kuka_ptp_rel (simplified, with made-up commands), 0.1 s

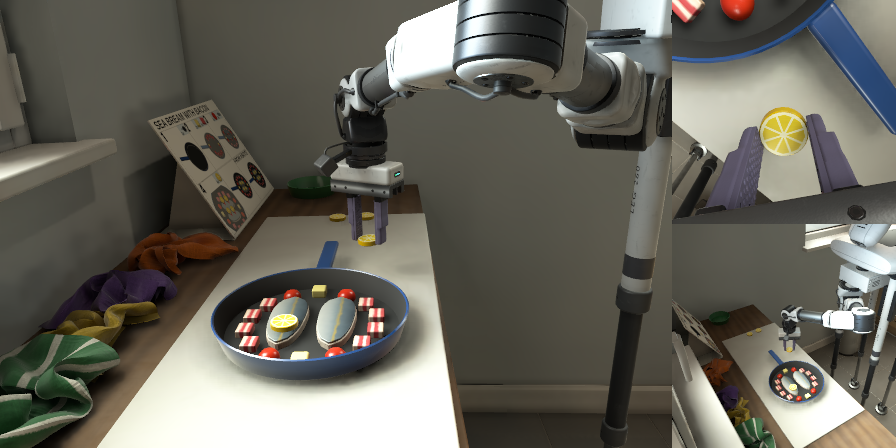R joints -60 109 92 132 78 76 -131, 596 -40 90, 0 0 -100, 88 -48 0, 35. Torso joints 579. Base. Camera 538 806 391, 12 -94 -31, -99 -11 -6

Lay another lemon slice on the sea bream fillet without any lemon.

PTP_REL {A1 -3.44, A2 0.02, A3 0.27, A4 -1.07, A5 -0.08, A6 0.14, A7 0.70}
GRIP(33.3)
